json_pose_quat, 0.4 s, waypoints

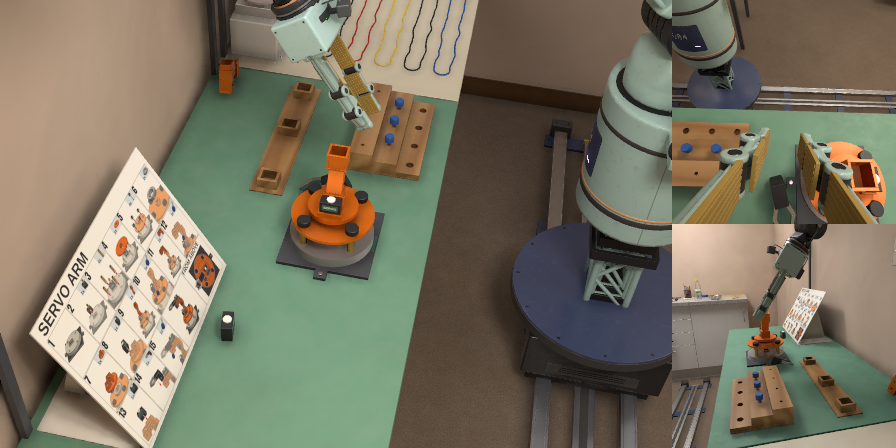R 625 367 227, -55 4 -84, 11 99 -2, 40. Base. Camera 426 1780 1339, 12 -70 -71, -98 -20 4
{"arm": {"position": [0.625, 0.367, 0.227], "rotation": [0.286, -0.058, -0.956, -0.005], "gripper": 0.040}, "base": [0.000, 0.000, 0.000]}

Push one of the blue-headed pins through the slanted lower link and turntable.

{"arm": {"position": [0.607, 0.319, 0.181], "rotation": [0.146, -0.102, -0.984, 0.006]}}
